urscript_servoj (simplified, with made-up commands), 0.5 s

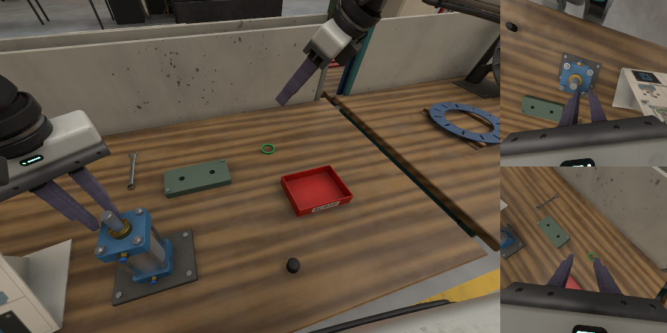R joints 114 51 -99 94 -73 68 -3, 566 -193 261, 35 35 -87, 71 -70 0, 50. L joints 93 49 -74 122 101 -105 -76, 361 190 192, 0 0 -100, -49 87 0, 21. Torso joints 372. Base. Camera 148 -16 499, 66 -14 -74, -20 -98 0
right: servoj([1.9827, 0.8933, -1.7344, 1.6361, -1.2784, 1.1920, -0.0507])
right: rq_move(155)
left: servoj([1.6158, 0.8577, -1.2838, 2.1353, 1.7706, -1.8271, -1.3199])
left: rq_move(213)
set_torso([0.372])
set_base([0.000, 0.000, 0.0000])

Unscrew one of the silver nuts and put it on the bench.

left: servoj([1.5994, 0.8556, -1.2732, 2.1366, 1.7605, -1.8304, -1.4893])
left: rq_move(255)
